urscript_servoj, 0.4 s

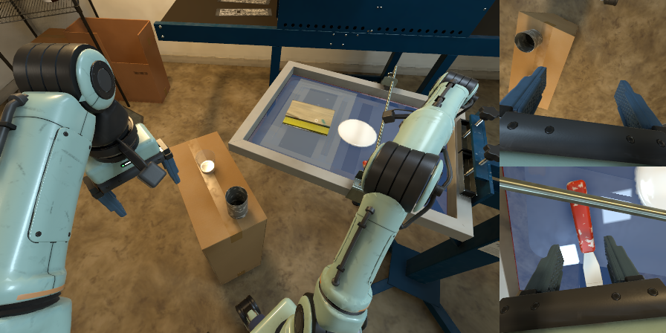R joints 45 11 -39 68 14 82 52, 67 -650 995, 0 0 -100, 71 -70 0, 57. L joints -56 27 -9 51 -17 110 41, 295 -40 1162, 0 0 -100, 0 100 0, 94. Torso joints 255. Camera 13 -46 1526, 46 -38 -81, -64 -77 0
servoj([0.7867, 0.1945, -0.6751, 1.1857, 0.2361, 1.4348, 0.9054]) # right
rq_move(101) # right
servoj([-0.9813, 0.4788, -0.1652, 0.8886, -0.2985, 1.9119, 0.7182]) # left
rq_move(0) # left
set_torso([0.255])

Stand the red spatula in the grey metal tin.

servoj([0.7779, 0.2121, -0.6686, 1.2995, 0.2451, 1.3072, 0.9001]) # right
